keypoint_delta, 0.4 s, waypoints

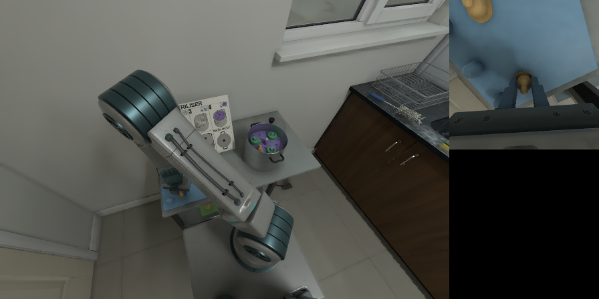R -199 746 324, 0 100 0, 99 0 -11, 23. Base. Head -18 52. Camera 781, 0 79 61, 100 0 0

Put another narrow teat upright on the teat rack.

R502431501512499499488499501 B500500500 E500500
